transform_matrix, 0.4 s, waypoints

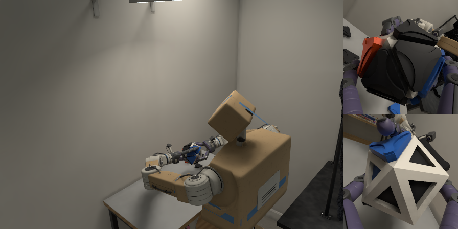R 433 -155 170, 32 94 -14, 89 -24 39, 87, tips 0 -51 146, 0 53 145. L 438 -143 173, -24 -96 -13, -65 7 75, 126, tips 0 74 147, 0 -74 147. Base. Camera -529 935 1020, 67 -64 -38, -71 -70 -5
right matrix: -0.334 0.888 0.315 0.433 0.245 -0.241 0.939 -0.155 0.910 0.391 -0.137 0.170; gripper: 0.087; thumb: 0.000 -0.051 0.146; index: 0.000 0.053 0.145
left matrix: 0.717 -0.654 -0.243 0.438 -0.266 0.066 -0.962 -0.143 0.645 0.754 -0.126 0.173; gripper: 0.126; thumb: 0.000 0.074 0.147; index: 0.000 -0.074 0.147
base: 0.000 0.000 0.000

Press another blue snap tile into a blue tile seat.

right matrix: -0.335 0.888 0.315 0.433 0.244 -0.242 0.939 -0.155 0.910 0.391 -0.136 0.170; gripper: 0.072; thumb: 0.000 -0.024 0.144; index: 0.000 0.004 0.135
left matrix: 0.715 -0.653 -0.248 0.437 -0.259 0.081 -0.962 -0.144 0.649 0.753 -0.111 0.172; gripper: 0.110; thumb: 0.000 0.063 0.149; index: 0.000 -0.058 0.151
